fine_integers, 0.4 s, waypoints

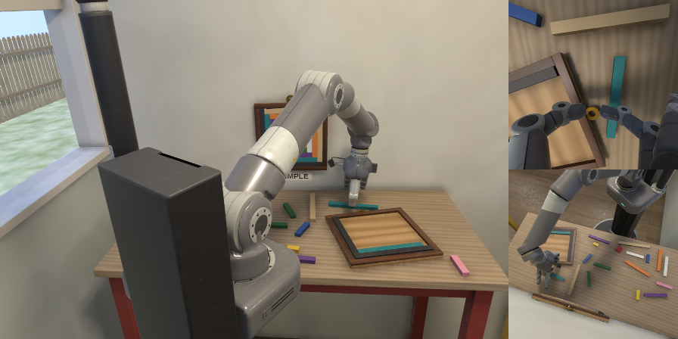R 724 94 900, -10 4 -99, 90 43 -8, 21, tips 0 -24 158, 30 125 157, 0 21 160, -30 125 157. Base. Camera -383 -481 1573, 66 63 -40, 67 -74 -6
72403,9357,89950,-16220,-25648,354,2090,0,-2355,15800,3034,12467,15706,0,2065,15979,-3034,12468,15706,0,0,0

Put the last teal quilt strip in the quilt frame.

76671,11414,88659,-16339,-25746,-1916,2117,0,-2291,15804,3034,12379,15715,0,2072,15971,-3034,12381,15713,31,0,2
